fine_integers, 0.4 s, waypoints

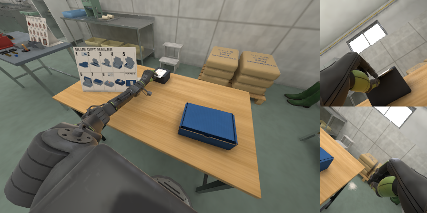R 450 -356 215, 46 21 -86, 79 35 51, 0, tips 14 49 122, 22 52 125, 4 50 124, -13 51 122, -28 53 109. L 681 438 79, 88 -5 -46, -46 2 -89, 0, tips 15 -39 125, 16 -55 126, 6 -44 74, -10 -40 66, -22 -39 60. Base. Head 31 49. Camera 87 40 536, 56 34 -75, 52 -85 0
45028,-35551,21548,15227,23337,6383,0,1425,4882,12167,2208,5192,12541,440,5006,12448,-1265,5137,12205,-2761,5283,10926,68096,43780,7881,-15244,16029,-9815,0,1485,-3869,12471,1607,-5487,12619,621,-4362,7439,-998,-4017,6621,-2161,-3913,5998,0,0,0,5467,8492

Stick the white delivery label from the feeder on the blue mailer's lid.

45063,-35547,21534,15225,23337,6374,47,2097,8158,9968,1841,2802,11267,500,3959,11871,-1266,5131,12206,-2774,5351,10924,67959,43726,8160,-15251,16031,-9813,0,1586,-4879,12068,1811,-3960,12112,623,-4368,6959,-993,-4014,6169,-2005,-3917,5523,5,-2,0,5461,8491
